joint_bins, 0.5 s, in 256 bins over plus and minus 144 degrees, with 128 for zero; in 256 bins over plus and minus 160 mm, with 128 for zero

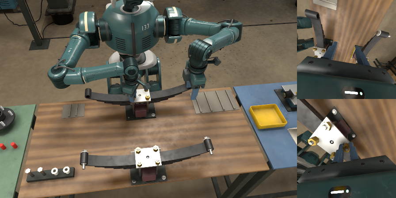R joints 86 22 -84 115 -91 96 -150, 349 -28 144, 0 0 -100, 89 -46 0, 18. L joints 114 41 -92 88 -72 104 -40, 481 209 312, 0 0 -100, 100 1 0, 57. Torso joints 417. Base. Camera 1069 -47 1004, -63 9 -77, 12 99 1

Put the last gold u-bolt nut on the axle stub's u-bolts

127 128 129 128 127 128 181 0 128 128 128 128 128 128 128 132 128 128 128 128
